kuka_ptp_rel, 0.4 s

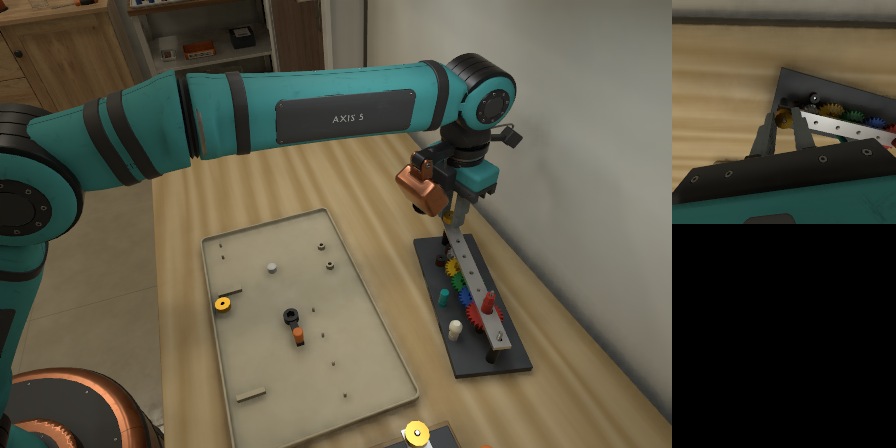R joints -9 30 66 0 83 166, 946 140 883, 1 0 -100, 39 -92 0, 22. Camera 673 -363 1381, 10 72 -69, 98 -18 -4

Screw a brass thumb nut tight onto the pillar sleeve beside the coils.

PTP_REL {A1 0.00, A2 -0.03, A3 0.05, A4 0.01, A5 0.00, A6 0.02}
GRIP(35.8)
